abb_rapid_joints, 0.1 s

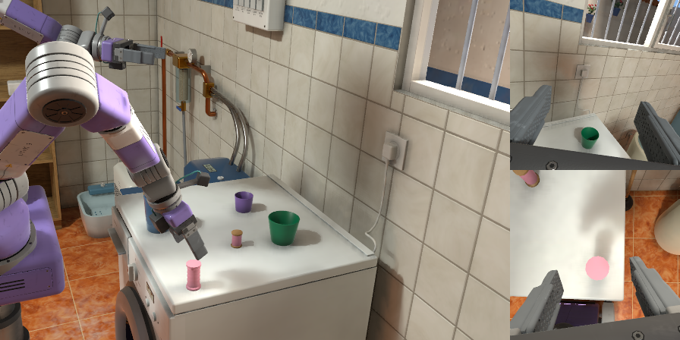R joints 51 27 50 138 80 -30 69, 410 -202 115, 42 8 -90, 19 -98 0, 76. L joints 0 -16 -5 136 108 35 42, 439 151 461, 85 -52 -7, -52 -85 3, 94. Torso joints 268. Camera 71 -1167 699, 42 83 -37, 90 -43 5
T_ROB_R: MoveAbsJ [51.3,27.0,49.8,137.6,79.8,-29.8,68.7], vmax, fine, tool0;
T_ROB_R: g_MoveTo 76.0;
T_ROB_L: MoveAbsJ [0.5,-16.0,-5.2,136.0,108.0,34.7,41.5], vmax, fine, tool0;
T_ROB_L: g_MoveTo 94.0;
Set_torso [267.8];

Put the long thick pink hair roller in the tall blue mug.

T_ROB_R: MoveAbsJ [51.0,30.3,49.0,136.8,75.8,-31.4,70.8], vmax, fine, tool0;
T_ROB_R: g_MoveTo 56.0;
T_ROB_L: MoveAbsJ [0.5,-15.9,-5.2,135.9,108.2,34.7,41.3], vmax, fine, tool0;
